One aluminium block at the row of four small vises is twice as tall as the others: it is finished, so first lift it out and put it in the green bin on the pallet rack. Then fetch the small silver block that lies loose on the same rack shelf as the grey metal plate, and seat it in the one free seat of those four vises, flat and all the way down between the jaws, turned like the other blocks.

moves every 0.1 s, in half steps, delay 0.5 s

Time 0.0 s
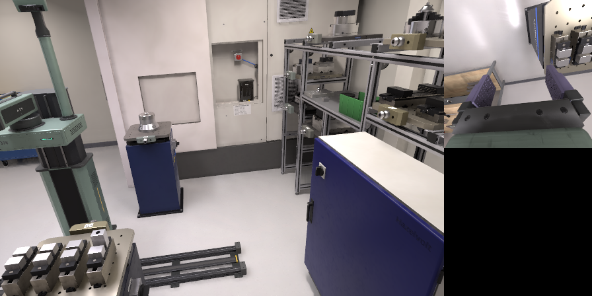C524 R261620441500600500600500509094e257571466

hold
B500503500
B500509500
B499518500
B499528499
B499537499
B498544499
B498551499
B499557499
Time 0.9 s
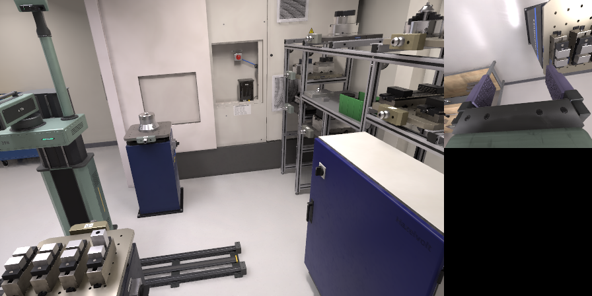C524 R263620441500600500600500509094e258571466

B498561499
B497564499
B498567499
B498568499
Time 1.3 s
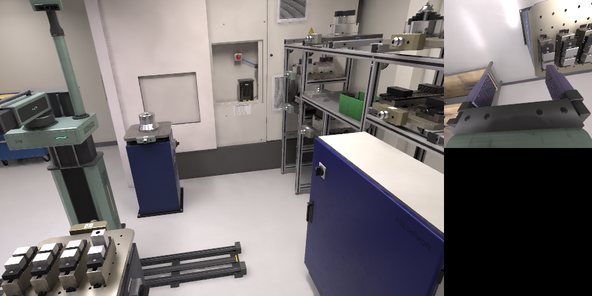C524 R280620444500600500600500509094e273571468

B497567499
B497566499
B498563498
B498559498
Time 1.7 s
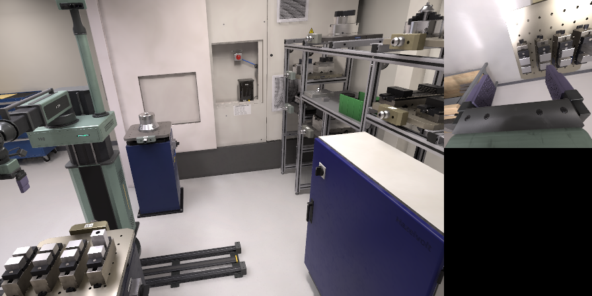C524 R307620447500600500600500509094e299571471

B497553499
B498548500
B499540499
B498532499
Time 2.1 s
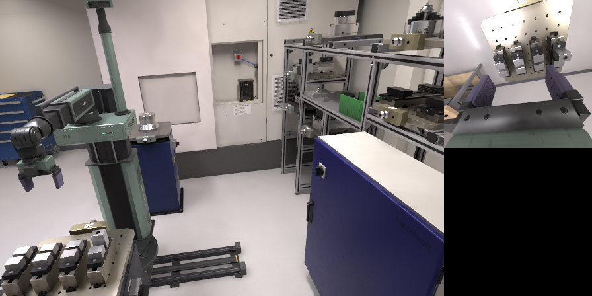C524 R336620451500600500600500508094e329571475

B499524500
B500515500
hold
hold
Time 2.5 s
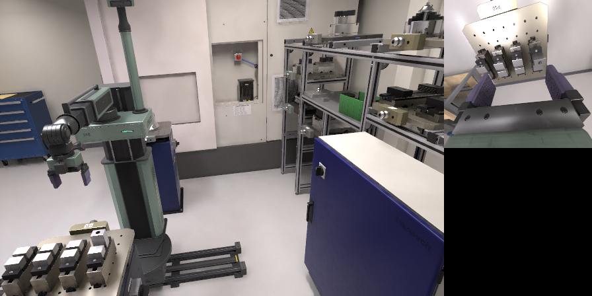C524 R358620453500600500600500508094e352571478

hold
hold
hold
hold
